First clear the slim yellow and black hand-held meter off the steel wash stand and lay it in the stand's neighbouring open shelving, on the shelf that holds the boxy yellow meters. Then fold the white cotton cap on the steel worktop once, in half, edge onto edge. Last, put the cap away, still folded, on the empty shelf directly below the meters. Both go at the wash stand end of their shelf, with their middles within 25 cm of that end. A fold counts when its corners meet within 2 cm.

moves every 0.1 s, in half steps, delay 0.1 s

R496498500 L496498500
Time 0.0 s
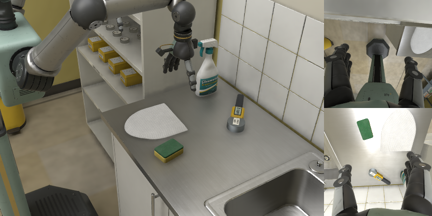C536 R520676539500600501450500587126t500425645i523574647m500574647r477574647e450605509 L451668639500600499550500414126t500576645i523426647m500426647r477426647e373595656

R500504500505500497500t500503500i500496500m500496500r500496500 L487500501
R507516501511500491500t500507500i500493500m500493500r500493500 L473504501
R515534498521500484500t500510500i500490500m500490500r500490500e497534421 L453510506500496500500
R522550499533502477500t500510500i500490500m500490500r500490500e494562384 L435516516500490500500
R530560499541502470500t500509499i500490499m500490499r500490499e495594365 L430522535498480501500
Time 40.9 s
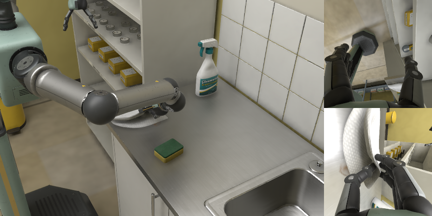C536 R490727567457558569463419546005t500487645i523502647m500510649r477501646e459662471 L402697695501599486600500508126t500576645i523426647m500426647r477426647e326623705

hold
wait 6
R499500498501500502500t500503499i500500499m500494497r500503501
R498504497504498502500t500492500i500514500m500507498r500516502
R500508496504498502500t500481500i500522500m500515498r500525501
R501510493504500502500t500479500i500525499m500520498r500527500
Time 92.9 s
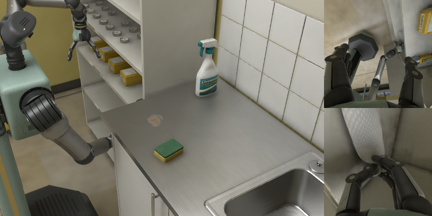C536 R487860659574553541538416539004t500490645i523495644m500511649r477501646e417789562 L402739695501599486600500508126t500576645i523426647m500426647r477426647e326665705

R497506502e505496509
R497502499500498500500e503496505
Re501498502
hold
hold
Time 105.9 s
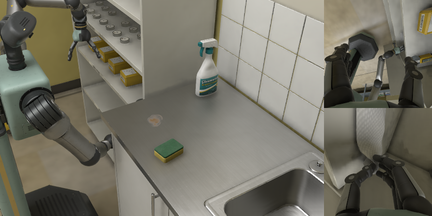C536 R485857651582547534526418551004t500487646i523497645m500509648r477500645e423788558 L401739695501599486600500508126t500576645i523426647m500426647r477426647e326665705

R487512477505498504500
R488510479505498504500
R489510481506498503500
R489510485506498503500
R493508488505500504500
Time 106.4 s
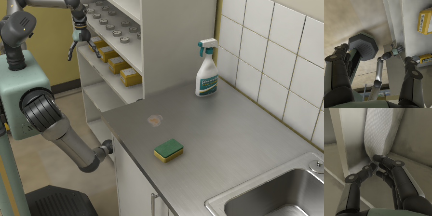C536 R481860645580548537528416547004t500487645i523497645m500509648r477500645e423791551 L401739695501599486600500508126t500576645i523426647m500426647r477426647e326665705

R496504489
hold
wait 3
Rt500511495i500501500m500491496r500500499
R500496500t500501498i500511502m500500498r500509501
R501494502t500491499i500520501m500511498r500514500
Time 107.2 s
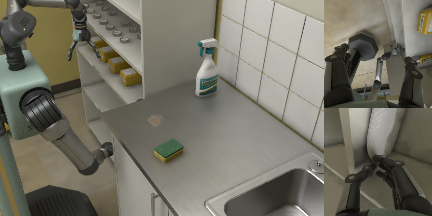C536 R480862643579548538530416545004t500487645i523497645m500509648r477501646e423791548 L401739695501599486600500508126t500576645i523426647m500426647r477426647e326665705

R501494502t500487500i500524502m500513499r500517501
R501494502t500486500m500514499r500516500
R501492502t500492500i500511500m500508500r500512501
R502492499t500497500m500503500
R502494499
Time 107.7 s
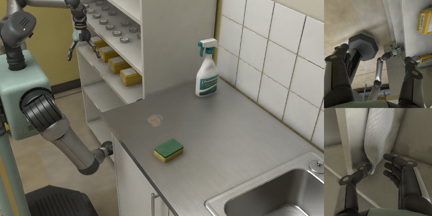C536 R481860644579548538530416546031t500475645i523522647m500523647r477521646e424791548 L401739695501599486600500508126t500576645i523426647m500426647r477426647e326665705

R500494500
R498494501
R492494493
R482494489
R478496485
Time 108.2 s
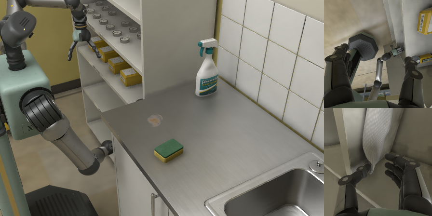C536 R480859644579548538530416545032t500474645i523524646m500524647r477524647e424791547 L401739695501599486600500508126t500576645i523426647m500426647r477426647e326665705

R475496484503500501500
R474496483505502502500
R478492485512506505500
R481490488524514510500
R487488489534522515500e485506490
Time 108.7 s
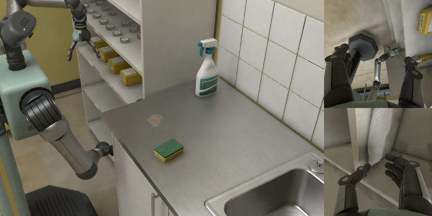C536 R474858640578548539532415541032t500474645i523524646m500524647r477524647e422793543 L401739695501599486600500508126t500576645i523426647m500426647r477426647e326665705

R488486491540524519500
R490486490542526518500
R488486491542526518500
R488484491543526519500
R490486490543526519500
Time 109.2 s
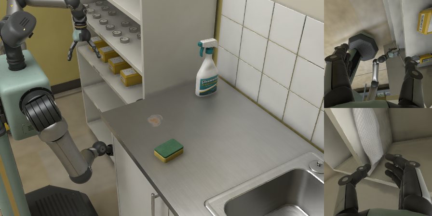C536 R470855638579548539552414499032t500474645i523524646m500524647r477524647e416795539 L401739695501599486600500508126t500576645i523426647m500426647r477426647e326665705

R491486492542526518500e478506494
R489484493542526518500e478504494
R488486491540526519500e475504493
R492488493533520514500
R494492494524514510500
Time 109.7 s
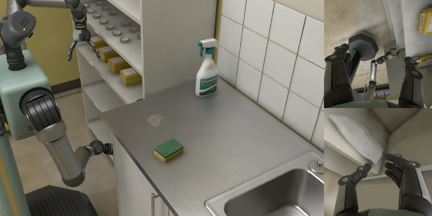C536 R468851635580547538560435454032t500474645i523524646m500524647r477524647e409797536 L401739695501599486600500508126t500576645i523426647m500426647r477426647e326665705

R498494497512508505500
hold
R499498498502500499500
hold
hold
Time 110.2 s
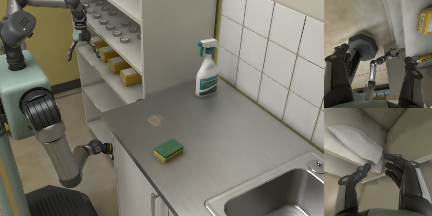C536 R467850635580547538560444443032t500474645i523524646m500524647r477524647e407797535 L401739695501599486600500508126t500576645i523426647m500426647r477426647e326665705

R499502494509502504500
R498508485518506508500
R497512474529510511500
R497516470538512515500
R502518471544514517500
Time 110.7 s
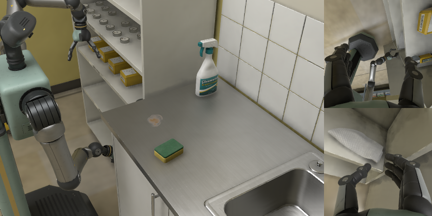C536 R467852632579546540560455434032t500474645i523524646m500524647r477524647e405798531 L401739695501599486600500508126t500576645i523426647m500426647r477426647e326665705

R509518474544514517500e496500468
R511518475543512519500
R513516479540512519500
R512514484532510516500
R507508489522508511500
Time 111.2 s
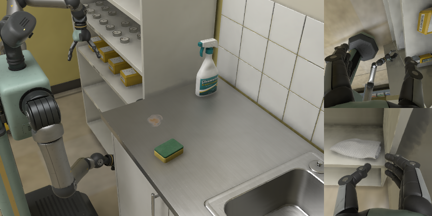C536 R469857625577542548554496416032t500474645i523524646m500524647r477524647e403798522 L402739695501599486600500508126t500576645i523426647m500426647r477426647e326665705

R505504493512504505500
hold
hold
R499498498
hold
L500502496
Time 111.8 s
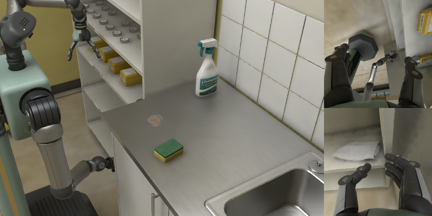C536 R470858624577541550551508414032t500474645i523524646m500524647r477524647e402798521 L401739695501599486600500508126t500576645i523426647m500426647r477426647e326665705

Re505508497 L500508496e503508501
Re505516493 L499514498e502516499
Re504522491 L499518498e502522499
Re501524490 L499522498e502524499
Re501530490 L499528498e502530499
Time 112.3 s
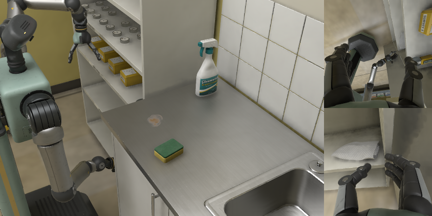C536 R470859624577541550551508414032t500474645i523524646m500524647r477524647e403801519 L402743695501599486600500508126t500576645i523426647m500426647r477426647e326669705

Re502534487 L499532498e502534499
Re505538488 L500536496e503538501
Re503538489 L500538496e503540501
Re502538492 L499538498e503540501
Re502538492 L499538498e501540502
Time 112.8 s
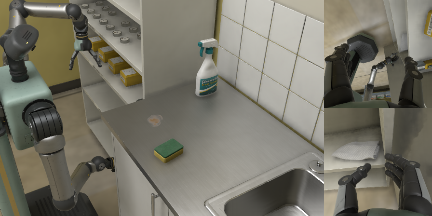C536 R470858624577541550551508415032t500474645i523524646m500524647r477524647e403810516 L402754695501599486600500508126t500576645i523426647m500426647r477426647e326678705

Re503538494 L499538498e500540500
Re503538494 L499536498e502538499
Re502538496 L499534498e502538499
Re501534497 L500530496e502532499
R500500500e502528499 L500526496e502528499
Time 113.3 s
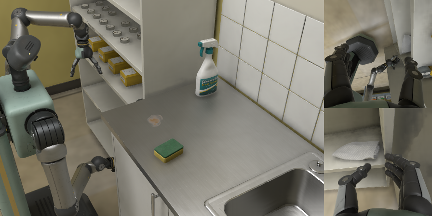C536 R470858624577541550551508415032t500474645i523524646m500524647r477524647e404820514 L401764695501599486600500508126t500576645i523426647m500426647r477426647e326690705

Re502524499 L499522498e503524501
L499516498e503518501
R499500498 L499508498e502510499
L499502498
hold
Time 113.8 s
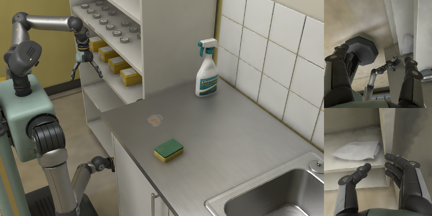C536 R470858624577541550551508415032t500474645i523524646m500524647r477524647e404826513 L401769695501599486600500508126t500576645i523426647m500426647r477426647e326695705

hold
hold
L503508489497494502500t500497500i500503500m500503500r500503500
L509520479490484506500t500493500i500507500m500507500r500507500
L518534462484472512500t500490500i500509500m500509500r500509500
L525546451477464516500t500489500i500510500m500510500r500510500
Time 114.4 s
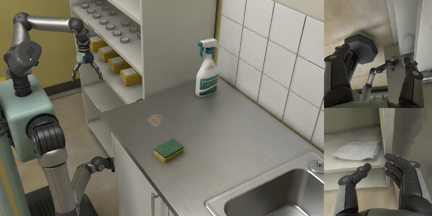C536 R470858624577541550551508415032t500474645i523524646m500524647r477524647e404826513 L402771693500598482599502514125t500572645i523430647m500430647r477430647e328696705

L527554446473458517500t500490500i500510500m500510500r500510500
L527558441471454518500t500492500i500511500m500511500r500511500
L527558441472454516500t500494500i500511500m500511500r500511500
L524558445472454516500t500495500i500511500m500511500r500511500
L521560456471452518500t500494500i500511500m500511500r500511500e506568527
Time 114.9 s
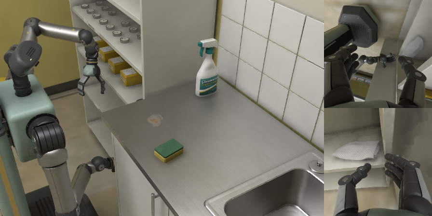C536 R470859624577541550551508415032t500474645i523524646m500524647r477524647e404826513 L410786678496591458584526548095t500559646i523446647m500446647r477446647e337706711

L521564468473450517500t500493499i500511500m500511500r500511500e499572523
L516564479475450516500t500491499i500511500m500511500r500511500
L513564486476450518500t500491500i500512500m500512500r500512500
L513564490476450518500t500490500i500511500m500511500r500511500
L511566491476450518500t500490500i500505500m500505500r500505500
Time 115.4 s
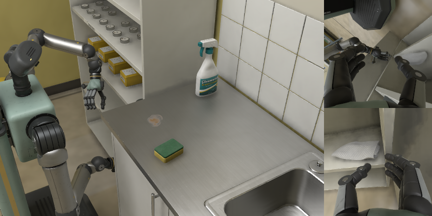C536 R470859624577541550551508415032t500474645i523524646m500524647r477524647e404826513 L415804669505577437548553570070t500550645i523462647m500462647r477462647e337724716

L511564491476450518500t500490500i500504500m500504500r500504500
L515562489476450518500t500490500
L525560488475450516500t500494500i500501500m500501500r500501500
L536554487475452516500t500495499i500505499m500505499r500505499
L546552483472452516500t500499500i500501500m500501500r500501500
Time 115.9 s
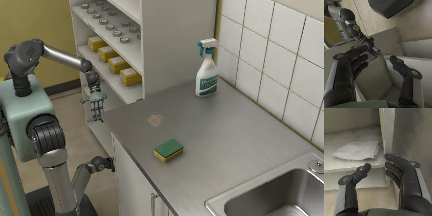C536 R470859624577541550551508415032t500474645i523524646m500524647r477524647e404826513 L420821667525564427503575566050t500537645i523469647m500469647r477469647e332739718

L554548481471450514500t500496500e511544499
L556546482472450516500t500494499i500502500m500502500r500502500
L557544479472452516500t500487498i500506499m500506499r500506499
L557546479473452513500t500498500i500499500m500499500r500499500
L557546479473450513500
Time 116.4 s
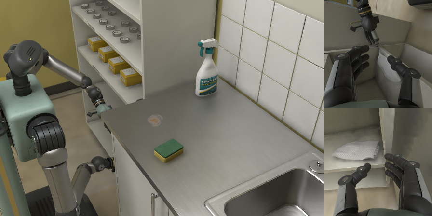C536 R470859624577541550551508415032t500474645i523524646m500524647r477524647e404826513 L435835662548550428465586537040t500530644i523473647m500473647r477473647e336752717

L557546479471450514500t500504501
L558544476472450516500
L560540480472450516500
L565534484472450516500e532554480
L571524492472450516500e538546478
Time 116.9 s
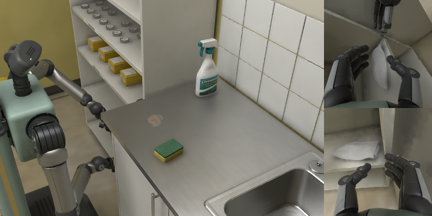C536 R470859624577541550551508415032t500474645i523524646m500524647r477524647e404826513 L451847657571542444445583492043t500531645i523470647m500470647r477470647e341769713

L575512499473450517500
L580504503473450517500
L582500507473452517500
L584500506474452519500
L584500506474452519500e561524470
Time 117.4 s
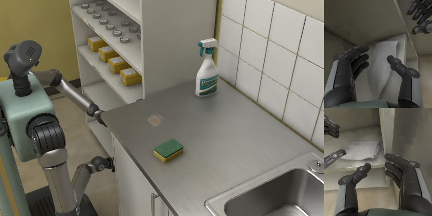C536 R470859624577541550551508415032t500474645i523524646m500524647r477524647e404826513 L472852658585543469447565445043t500531645i523470647m500470647r477470647e352780707

L582500507474452519500e565522465
L582498507475454516500e567520460
L578502504477460516500
L573508503482470513500
L562514500491482508500
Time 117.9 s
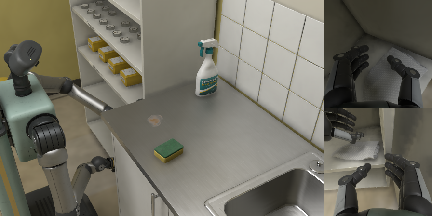C536 R470859624577541550551508414032t500474645i523524646m500524647r477524647e404826513 L495853661585553494469539413043t500531645i523470647m500470647r477470647e370786697

L556518498498490504500
L551518497
L545516498500500500500e546500463
L533512497
L520508498
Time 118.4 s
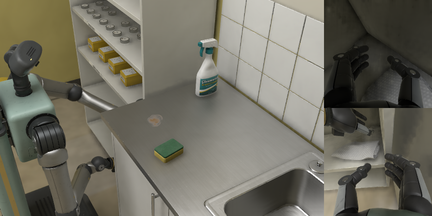C536 R470859624577541550551508414032t500474645i523524646m500524647r477524647e404826513 L510859661583556498475534409043t500531645i523470647m500470647r477470647e383789686

L509504500
hold
L499496498
hold
hold
L499502498
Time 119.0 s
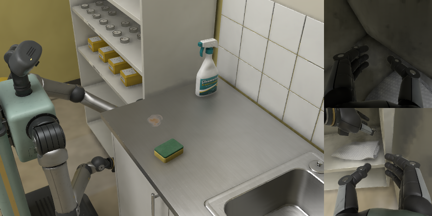C536 R470859624577541550551508415032t500474645i523524646m500524647r477524647e404826513 L513860661583556498475534409043t500531645i523470647m500470647r477470647e386789683

L499508498
L499510498
L498508501
L498508501
L499510498
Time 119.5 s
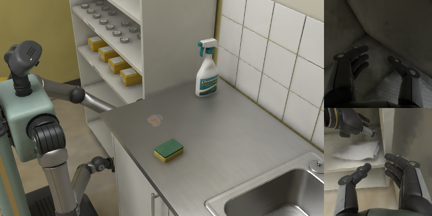C536 R470859624577541550551508415032t500474645i523524646m500524647r477524647e404826513 L513862661583556498475534409043t500531645i523470647m500470647r477470647e386790682

L499510498
L497508499
L499508498
L499508498
L500508500
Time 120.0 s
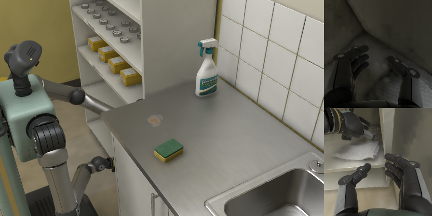C536 R470859624577541550551508415032t500474645i523524646m500524647r477524647e404826513 L513865661583556498475534409043t500531645i523470647m500470647r477470647e387791680

L498508501
L499508498
L499508498
L500508500
L498510501
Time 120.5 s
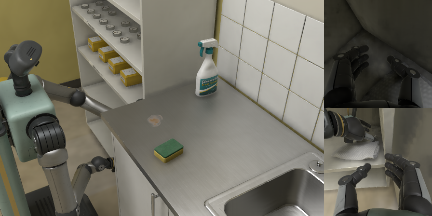C536 R470859624577541550551508415032t500474645i523524646m500524647r477524647e404826513 L513868660583556498475534409043t500531645i523470647m500470647r477470647e387793678

L497510499
L500498500
L498496501t500502501
Lt500503500
Lt500502500
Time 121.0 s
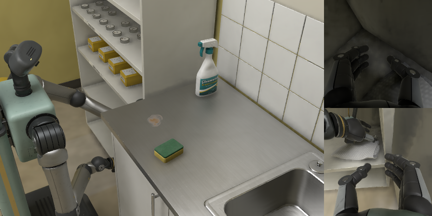C536 R470859624577541550551508415032t500474645i523524646m500524647r477524647e404826513 L513869661583556498475534409043t500531645i523470647m500470647r477470647e387793678

hold
hold
L496498498
L493498495
L488498491
L485498490
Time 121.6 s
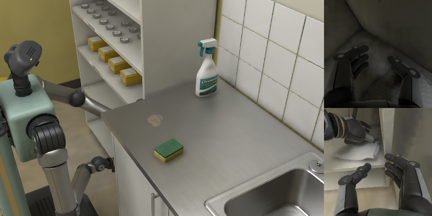C536 R470859624577541550551508415032t500474645i523524646m500524647r477524647e404826513 L512868660583556498475534409044t500532645i523470647m500470647r477470647e387793678

L483498491
L483498491
L485498490
L485498490
L489500493
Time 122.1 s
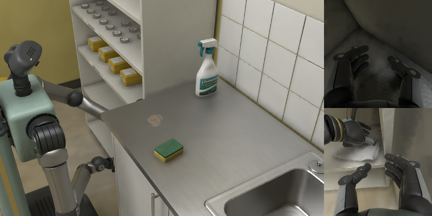C536 R470859624577541550551508415032t500474645i523524646m500524647r477524647e404826513 L508868657583556498475534409044t500532645i523470647m500470647r477470647e383794681

L492500493
hold
hold
hold
R498498505501502497500t500504500i500497500m500496500r500496500 L500498500500504500500
R499498514502504495500t500505500i500496500m500495500r500495500 L500498500500508500500
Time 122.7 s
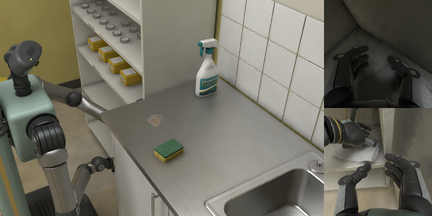C536 R470859624577541550551508415032t500474645i523524646m500524647r477524647e404826513 L507868656583556498475534409044t500532645i523470647m500470647r477470647e382795681

R500498525502508492500t500505500i500496500m500495500r500495500 L503498501502516499500
R500498532504512486500t500505500i500496500m500495500r500495500 L504498500502522499500t500501501
R498498538505514484500t500505500i500496500m500495500r500495500 L504498500499526498500e516480505
R500500537503514485500t500505500i500496500m500495500r500495500 L507498501499528498500
R503504533503514485500t500505500i500496500m500495500r500495500 L507498501499530498500
